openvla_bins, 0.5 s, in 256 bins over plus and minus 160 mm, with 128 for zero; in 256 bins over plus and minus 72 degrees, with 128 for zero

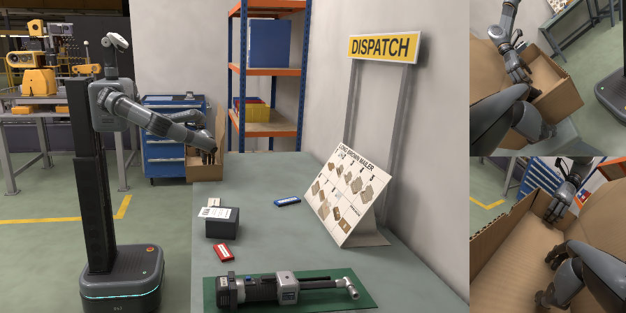R -162 55 1905, -1 95 31, 11 -31 95, 55, tips 16 13 123, 27 88 124, 6 82 124, -16 84 121. L -230 -34 2132, -1 95 32, -16 -31 94, 34, tips 17 -31 124, 27 -81 125, 6 -82 125, -16 -81 121. Base. Camera 1522, 1 -95 -31

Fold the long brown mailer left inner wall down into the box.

128 128 128 128 128 128 149 128 128 128 128 128 128 128 128 128 128 128 128 128 127 128 128 128 128 72 128 124 128 128 128 128 128 128 128 128 128 128 128 128 128
